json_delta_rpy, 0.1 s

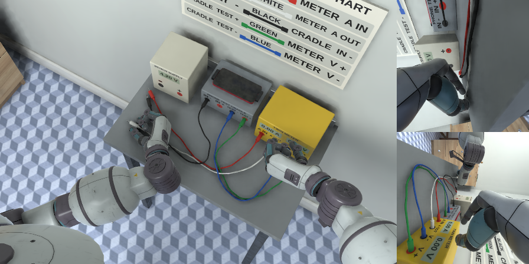R 690 -191 154, 81 31 -50, -33 94 5, 16, tips 21 33 153, 23 83 155, 8 55 93. L 596 233 17, 7 87 -50, -100 3 -9, 5, tips 22 -40 153, 24 -76 155, 9 -54 92. Base. Camera 156 -221 1290, 36 20 -91, 49 -87 0

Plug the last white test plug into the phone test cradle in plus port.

{"right": {"grip": 0.14}, "left": {"position": {"x": -0.3, "y": 0.4, "z": -1.8}}}
